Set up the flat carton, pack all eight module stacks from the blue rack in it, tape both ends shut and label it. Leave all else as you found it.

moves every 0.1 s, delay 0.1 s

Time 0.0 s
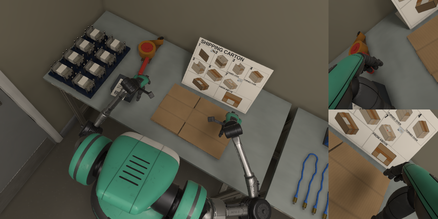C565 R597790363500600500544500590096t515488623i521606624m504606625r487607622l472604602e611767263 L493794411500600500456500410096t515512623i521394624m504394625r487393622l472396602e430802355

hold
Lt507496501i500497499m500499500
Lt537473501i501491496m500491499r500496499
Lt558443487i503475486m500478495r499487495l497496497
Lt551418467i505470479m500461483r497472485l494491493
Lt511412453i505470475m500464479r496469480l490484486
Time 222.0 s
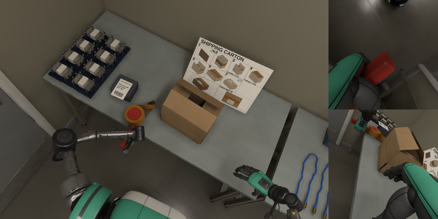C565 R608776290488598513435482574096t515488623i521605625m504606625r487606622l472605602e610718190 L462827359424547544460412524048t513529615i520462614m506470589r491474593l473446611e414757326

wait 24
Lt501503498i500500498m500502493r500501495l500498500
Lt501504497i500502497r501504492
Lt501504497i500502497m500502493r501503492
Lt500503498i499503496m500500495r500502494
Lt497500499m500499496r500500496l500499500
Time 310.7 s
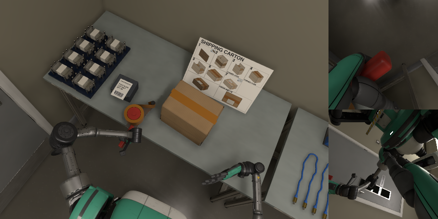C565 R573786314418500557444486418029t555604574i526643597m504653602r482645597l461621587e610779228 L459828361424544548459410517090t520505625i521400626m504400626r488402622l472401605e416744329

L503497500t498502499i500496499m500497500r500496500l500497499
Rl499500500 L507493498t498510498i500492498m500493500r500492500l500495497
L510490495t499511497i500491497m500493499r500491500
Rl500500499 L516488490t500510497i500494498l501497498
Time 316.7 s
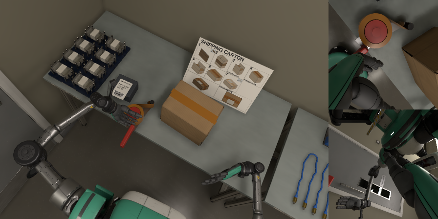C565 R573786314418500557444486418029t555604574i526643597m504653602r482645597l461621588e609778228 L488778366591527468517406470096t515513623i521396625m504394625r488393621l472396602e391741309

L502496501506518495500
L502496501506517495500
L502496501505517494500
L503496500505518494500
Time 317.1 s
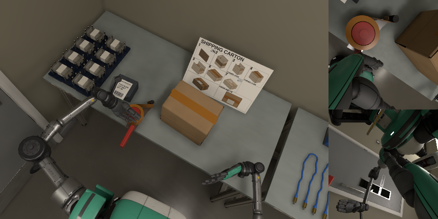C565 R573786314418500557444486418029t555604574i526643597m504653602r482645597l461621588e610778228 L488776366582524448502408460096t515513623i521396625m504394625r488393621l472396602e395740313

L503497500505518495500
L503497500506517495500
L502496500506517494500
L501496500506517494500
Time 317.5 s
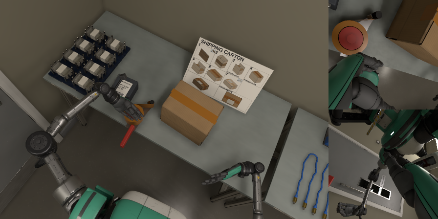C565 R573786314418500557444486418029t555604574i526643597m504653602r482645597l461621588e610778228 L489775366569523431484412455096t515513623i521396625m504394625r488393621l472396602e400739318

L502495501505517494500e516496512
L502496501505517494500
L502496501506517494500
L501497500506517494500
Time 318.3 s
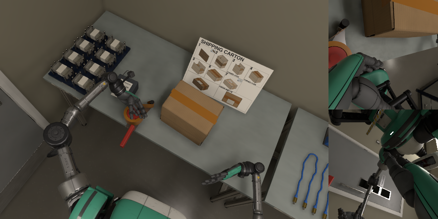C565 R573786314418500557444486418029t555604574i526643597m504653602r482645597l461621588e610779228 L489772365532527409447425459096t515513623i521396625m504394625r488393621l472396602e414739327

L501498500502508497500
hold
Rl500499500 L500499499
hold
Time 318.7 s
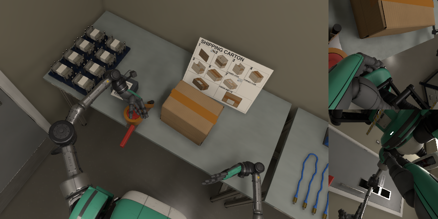C565 R573786314418500557444486418029t555604574i526643597m504653602r482645597l461621587e610779228 L489771365524528407441428463096t515513623i521396625m504394625r488393621l472396602e418739329

hold
Rt503498501i500499501l500500499
Rt519481512i499491510m500494506r501498502l500500499
Rt522453530i497480518m500483514r502489510l501500500
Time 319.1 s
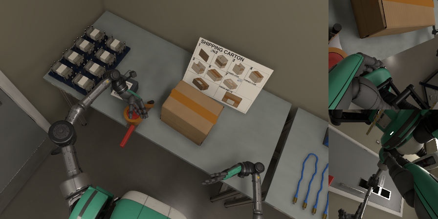C565 R573786314418500557444486418030t557603575i526643598m504653602r482645597l461618591e610779228 L489772365524528407441428463096t515513623i521396625m504394625r488393621l472396602e418739329

Rt501424544i495470522m499467519r503479517l504496504
Rt457410541i496472518m499466515r504473518l508491508
Rt445428522m500472509r503480512l508493506
Rt454457505i499491504m500484504r502485507l505495504
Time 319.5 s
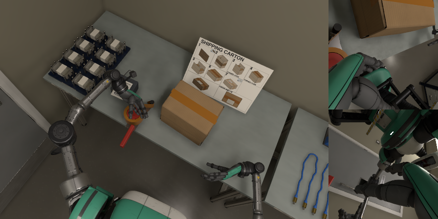C565 R573786314418500557444486418081t551518624i522612622m504617623r486620616l468611598e610779228 L489771365524528407441428463096t515513623i521396625m504394625r488393621l472396602e418739329

Rt478480497r501489504l503495503
Rt490492498
B501500500
B506500500
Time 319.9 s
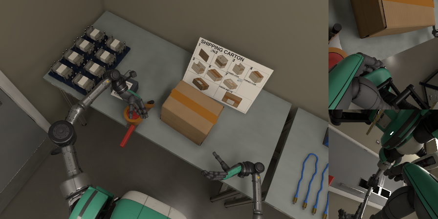C565 R573786314418500557444486418096t517488623i521606624m504606625r487607621l471604602e610779228 L489771365524528407441428463096t515513623i521396625m504394625r488393621l472396602e418739329

B513500500
Rt499500500 B519500500
B525500500
B530500500
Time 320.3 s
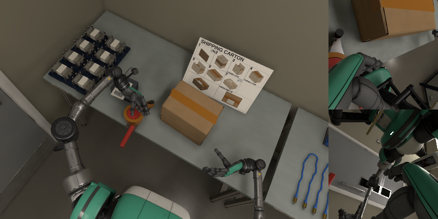C565 R576786319418500557444486418096t515488623i521606624m504606625r487607621l472604602e612779232 L491771370524528407441428463096t515513623i521396625m504394625r488393621l472396602e420739333

B534500500
B536500500
B538500500
B539500501
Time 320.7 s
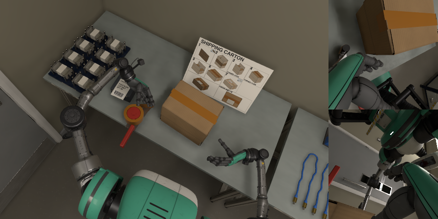C565 R582786332418500557444486418096t515488623i521606624m504606625r487607621l472604602e618779244 L498771383524528407441428463096t515513623i521396625m504394625r488393621l472396602e426739345

B538500501
B536500500
B532500500
B527500500
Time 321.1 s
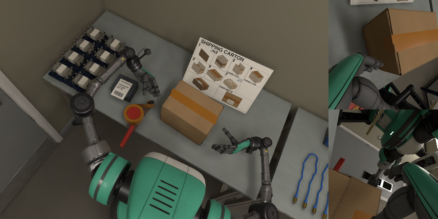C565 R589786346417500556444486418096t515488623i521606624m504606625r487607621l472604602e625779259 L504772397524528407441428463096t515513623i521396625m504394625r488393621l472396602e432739359

B522500500
B516500500
B509500500
hold
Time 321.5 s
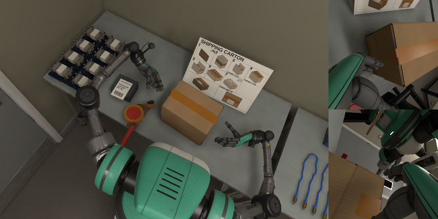C565 R593786354417500556444486418096t515488623i521606624m504606625r487607621l472604602e629779267 L508772405524528407441428463096t515513623i521396625m504394625r488393621l472396602e437739368

L499498498501500500500
L499499498
hold
hold
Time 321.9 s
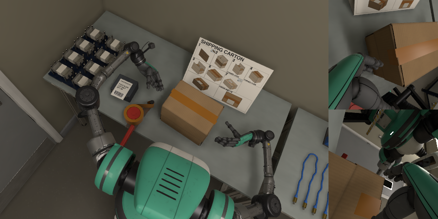C565 R592786353417500556444486418096t515488623i521606624m504606625r487607621l472604602e629779268 L508771404524529407441428462096t515513623i521396625m504394625r488393621l472396602e437739368

hold
hold
hold
R499504503 L503506498
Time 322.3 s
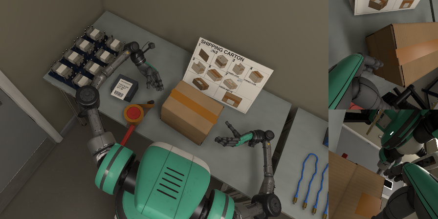C565 R592786353417500556444486418096t515488623i521606624m504606625r487607621l472604602e629779268 L508772404524529407441428463096t515513623i521396625m504394625r488393621l472396602e437739368

R497509506501499499500 L506513497
R496514510502499499500 L509519496
R496516512503499499500 L512522495
R494517512503498498500 L514523494
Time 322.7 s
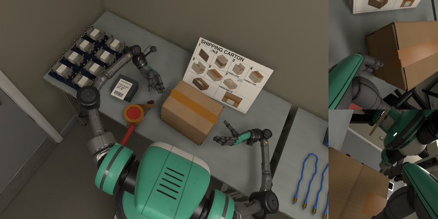C565 R591790356417500556445488417096t515488623i521606624m504606625r487607621l472604602e628780271 L511777403524528407441428463096t515513623i521396625m504394625r488393621l472396602e437740369

R492515512504497498500 L515521493
R491509511503498498500 L514513493
R490503509 L512505493
R492499506 L509500493500500500500
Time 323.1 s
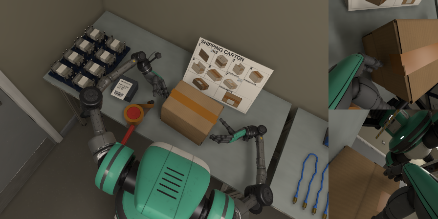C565 R589796361415499553447493415096t515488623i521606624m504606625r487607621l472604602e624782278 L516785401524528407441428463096t515513623i521396625m504394625r488393621l472396602e439743369

R493499504 L507499494
R495499503 L507499495
L507499494i502497499
R496499503 L507500493i503496499
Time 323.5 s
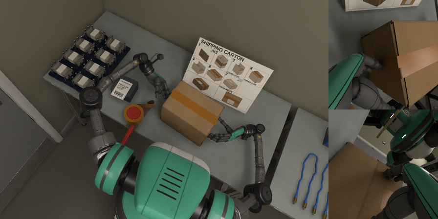C565 R586796362415500553448493415096t515488623i521606624m504608625r487607621l472604602e623782280 L519784399525529408442428461096t515513623i517397625m504394625r488393621l472396602e439743369

Rm500497501
R495499503 Li504495498
Rm500496502 Li505494498
L505502494i506494498
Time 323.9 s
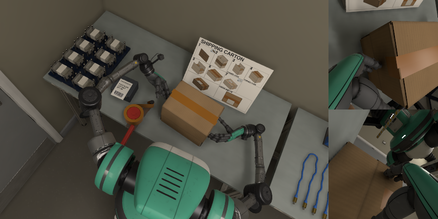C565 R587796362415500553448493415096t515488623i521606624m504608624r487607621l472604602e623782280 L520784399526530408443428460096t515513623i516397625m504394625r488393621l472396602e438743369

Rm500496502 Li507493498
Rt501500500m500495502 L505501494i508492498
R495496504501501499500 L504497495i509492497
R495492504503501498500m500495501 L504493495i509492497
R495487504505501497500m500495501 L503488496i510495498
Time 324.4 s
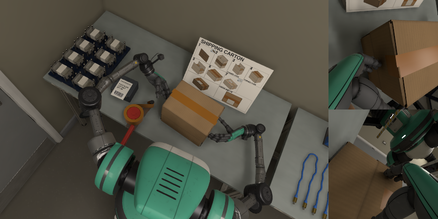C565 R587795362415500553447493415096t515487623i521606624m504608625r487607621l472604602e623782279 L520784399526530408443428460096t515513623i517394624m504394625r488393621l472396602e438743369

R495483503506500496500 L502484495i510500501e503493501
R496482502509500494500t499503501 L502482495i511505503
R496483502513500492500 L503482494i511508504
R496487502514499490500t499504501 L503486495i511511505
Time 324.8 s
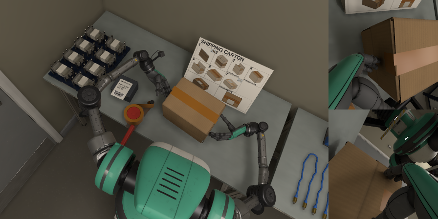C565 R587789362416500554447507416096t515485622i521606624m504605625r487607621l472604602e625779278 L519778399526530408444428460096t515513623i519385620m504394625r488393621l472396602e438740369

R496488503514499490500t500504501 L504488495i510512505
R496490503514500490500t500504501m500497501 L504491495i509513505
R496492503514500490500t501505501 L504492494i509512505
R495494503515500490500t501504501 L504494493i509512504
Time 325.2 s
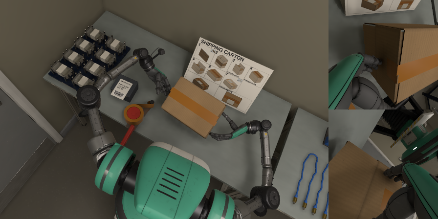C565 R587785362416502554450531419096t514487623i521606624m504608625r487607621l472604602e628776275 L519774399526530408444427460096t515513623i521391623m504394625r488393621l472396602e438739369

R495495503515500491500 L503495493i508510503
R495496503514500491500t501504501
R495497503514500490500m500492502 L504498494
R495497503515501490500 L505500494i507497499
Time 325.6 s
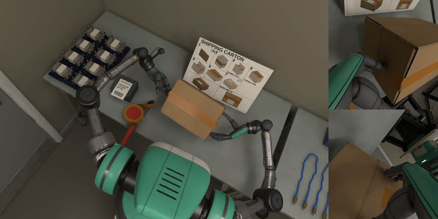C565 R587784362415503553456552427096t515489623i521606624m504610624r487607621l472604602e630774273 L519773399526530408444428460096t515513623i522404627m504394625r488393621l472396602e437738368

R494498503515501491500t500504501m500491502 Li507494498
R494500503514501491500m500490502 L504500494i506491498
R494501503514501491500t500503500m500489502 L504501494i506490497
R494501503515500491500 L504502494i506491497
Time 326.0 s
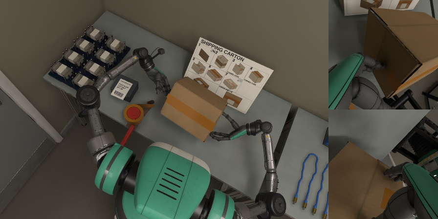C565 R587784362416504554465572440096t516489623i521606624m504609624r487607621l472604602e631773269 L519773399526530408444428460096t515513623i522400626m504394625r488393621l472396602e437739368

R495501502515500490500m500489503 L504503494i507494498
R495502502515500490500m500489503 L504503494i507497499
R495503502514500491500m500489503 L503504494
R494503502514500491500t499502501 L503504494i506502501
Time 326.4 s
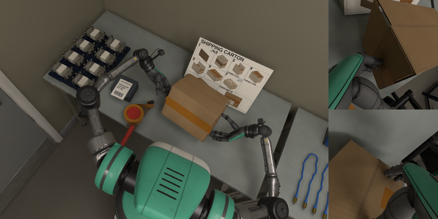C565 R587785362417505555476587456096t516490622i521606624m503608625r487607621l472604602e633772264 L519775398526530408444428460096t515513623i522389622m504394625r488393621l472396602e437739368

R494503502515500491500m501488502 L504504494i506505502
R495503502515500491500 L504504494i506506503
R495502502515500491500 L504505494i506508503
R494502502515501491500 L503505494i506509503
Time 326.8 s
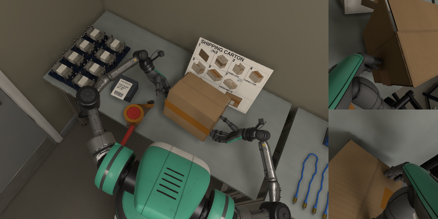C565 R587787362417506555489596473096t515489623i521606624m504607626r487607621l472604602e634772259 L519777398526530408443428460096t515513623i522389622m504394625r488393621l472396602e437740368

R494502502515501492500t499504501m501489501 L503505494i506506502
R494501502510500496500t499503500 Li506502501
R494499502505500499500m501489501 Li506498500
Li506496499
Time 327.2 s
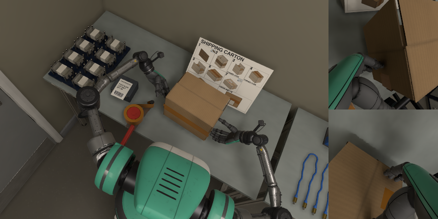C565 R587789362418507556499599488096t515489623i521606624m504607625r487607621l472604602e634771254 L519779398526530408443428460096t515513623i521400626m504394625r488393621l472396602e437741368

Rt500504501 Li506497499
Rm500489502 Li506497499
hold
Li506498499
hold
Li506498499
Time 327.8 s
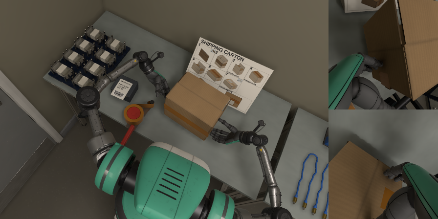C565 R587789362418507557500599488096t515489622i521606624m504606625r487607621l472604602e634771254 L519779398526530408443428460096t515513623i521395625m504394625r488393621l472396602e437741368

Rt501504501
Li506496498
hold
Rm500489503 Li507495498
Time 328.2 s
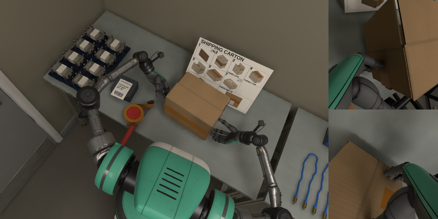C565 R587789362418507557500599489096t515489623i521606624m504606625r487607621l472604602e634771254 L519779398526530408443428461096t515513623i521397625m504394625r488393621l472396602e437741368

hold
hold
Rm500489502 Li507496498
hold
Rt500503501 Li507495498
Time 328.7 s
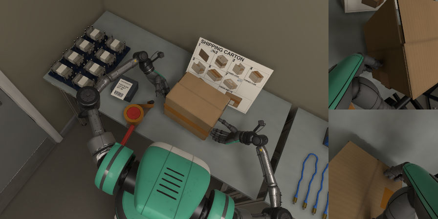C565 R587789362418507557500599488096t516490623i521606624m504606626r487607621l472604602e634771254 L519779398526530408443428460096t515513623i521395624m504394625r488393621l472396602e437741368

Li507495498
hold
Rm500489501 Li507497498
hold
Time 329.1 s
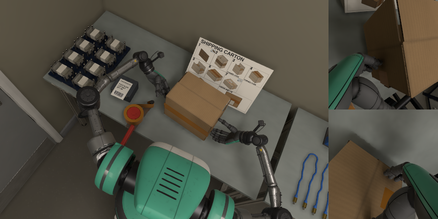C565 R587789362418507557501599488096t516490623i521606624m504607626r487607621l472604602e634771254 L519779398526530408443428460096t515513623i521391623m504394625r488393621l472396602e437741368

hold
Rt499503500 Li507499499
hold
hold
R494500503507500498500 L503502494
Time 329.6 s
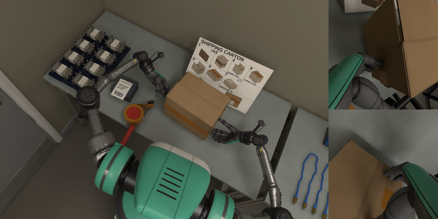C565 R587789362418507557500599488096t515490623i521606624m503606625r487607621l472604602e634771254 L519779398526530408443428460096t515513623i521392623m504394625r488393621l472396602e437741368

R494502503512500494500 L504504494
R494502502515500492500t500502501m501489502 L504504494
R494502501515500492500 L504504494
R494502501515499492500 L504504493i507498499
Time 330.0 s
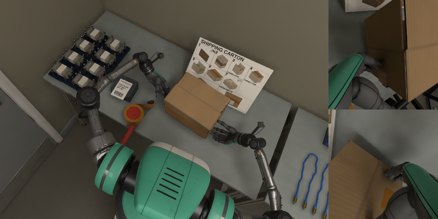C565 R587790362419507558511599503096t515490623i521606624m504606625r487607621l472604602e634770250 L519781398526530408443428460096t515513623i521392623m504394625r488393621l472396602e437741368

R494502501516499492500 L504504494
R493502501516500492500 L504504494
R493502501516500492500 L504504494
R493501501515500492500 L504504494
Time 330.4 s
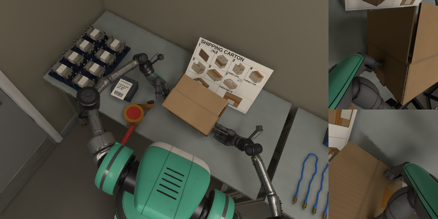C565 R588792362419507559523595520096t515490623i521606624m504606625r487607621l472604602e634769245 L519782398526530408443428460096t515513623i521393623m504394625r488393621l472396602e437742368

R494501501515499492500 L504504494
R493502500515499492500 L504503494i507497498
R493502500516499492500t501502500 L504503495
R493502500516499492500 L504503495i507496498
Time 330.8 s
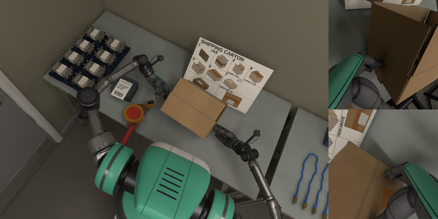C565 R587794362420507560537584540096t515490623i521606624m504606625r487607621l472604602e634768240 L519785397526530408443428460096t515513623i521393624m504394625r488393621l472396602e436743368

R494502501516499492500 L504504495
R494503500515499492500 L504504495
R493503500515499492500 L504505495i507496498
R493503500515499492500m501490503 L504505495
